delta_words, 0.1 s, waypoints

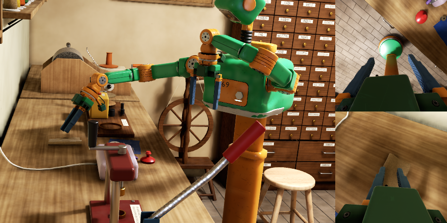R -341 551 1784, -46 78 -43, -56 12 82, 28. L 153 381 1644, 0 100 0, -83 0 55, 80. Camera 607, 2 25 97, 100 -8 0

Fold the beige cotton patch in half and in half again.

R left 2 down 8 near 8 tipaway 3 ccw 3 tipleft 2 L right 0 tipaway 0
